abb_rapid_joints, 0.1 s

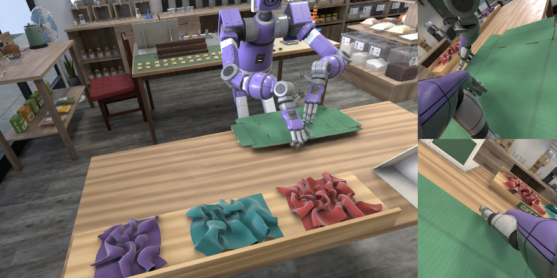R joints 89 14 -57 63 29 -66 41, 691 -62 10, 0 0 -100, 100 3 0, 0, tips 65 95 80, 23 80 105, 5 84 111, -13 79 106. L joints 75 38 -54 108 46 -67 18, 537 77 30, 3 0 -100, -80 60 -3, 96, tips 15 11 123, 21 -104 125, 4 -106 126, -13 -107 122. Torso joints 381. Base. Camera 1519 -514 658, -82 9 -57, 16 98 -7
T_ROB_R: MoveAbsJ [88.8,13.7,-57.2,63.2,28.8,-66.2,40.9], vmax, fine, tool0;
T_ROB_R: g_MoveTo 0.0;
T_ROB_R: Set_thumb [64.5,95.5,80.1];
T_ROB_R: Set_index [23.0,80.2,105.1];
T_ROB_R: Set_middle [4.8,84.0,110.9];
T_ROB_R: Set_ring [-12.9,78.5,105.6];
T_ROB_L: MoveAbsJ [74.9,38.4,-53.6,107.8,46.0,-66.6,18.0], vmax, fine, tool0;
T_ROB_L: g_MoveTo 96.0;
T_ROB_L: Set_thumb [15.0,11.4,123.1];
T_ROB_L: Set_index [21.0,-103.8,124.9];
T_ROB_L: Set_middle [3.9,-106.0,125.8];
T_ROB_L: Set_ring [-12.5,-106.9,121.6];
Set_torso [380.6];
Set_base [0.0,0.0,0.0];

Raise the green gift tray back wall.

T_ROB_R: Set_thumb [64.4,95.5,80.2];
T_ROB_R: Set_index [23.0,80.2,104.4];
T_ROB_R: Set_middle [4.8,84.3,111.1];
T_ROB_R: Set_ring [-12.9,78.6,105.5];
T_ROB_L: MoveAbsJ [77.8,37.8,-54.5,102.4,55.1,-64.0,5.0], vmax, fine, tool0;
T_ROB_L: g_MoveTo 95.9;
T_ROB_L: Set_thumb [14.7,11.6,123.0];
T_ROB_L: Set_index [21.1,-105.5,124.7];
T_ROB_L: Set_middle [4.1,-106.2,125.2];
Set_base [0.1,0.0,0.0];
